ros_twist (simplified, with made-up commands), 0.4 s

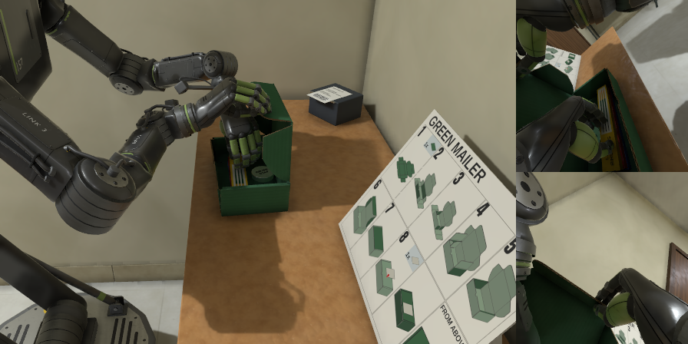R 552 -36 1021, 94 4 -33, 33 1 95, 0, tips 16 38 124, 21 51 125, 4 52 124, -13 51 123, -27 52 109. L 500 46 851, 9 1 -100, -25 97 -1, 32, tips 16 -23 124, 21 -70 125, 4 -70 125, -13 -71 122, -28 -73 110. Base. Camera 440 -937 1422, 10 85 -52, 99 -10 2

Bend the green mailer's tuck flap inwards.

right_twist: {linear: {x: 0.007, y: 0.002, z: 0.026}, angular: {x: -0.01, y: 0.24, z: 0.00}}
right_gripper: {position: 0.000}
right_thumb: {thumb_x: 0.000, thumb_y: 0.000, thumb_z: 0.000}
right_index: {index_x: 0.000, index_y: 0.000, index_z: 0.000}
right_middle: {middle_x: 0.000, middle_y: 0.000, middle_z: 0.000}
right_ring: {ring_x: 0.000, ring_y: 0.000, ring_z: 0.000}
right_little: {little_x: 0.000, little_y: 0.000, little_z: 0.000}
left_twist: {linear: {x: 0.000, y: 0.000, z: 0.000}, angular: {x: 0.00, y: 0.00, z: 0.00}}
left_gripper: {position: 0.036}
left_thumb: {thumb_x: -0.003, thumb_y: -0.001, thumb_z: 0.002}
left_index: {index_x: 0.000, index_y: -0.001, index_z: 0.002}
left_middle: {middle_x: 0.000, middle_y: 0.000, middle_z: 0.000}
left_ring: {ring_x: 0.000, ring_y: 0.000, ring_z: 0.000}
left_little: {little_x: 0.000, little_y: 0.000, little_z: 0.000}
cmd_vel: {linear: {x: 0.000, y: 0.000}, angular: {z: 0.000}}
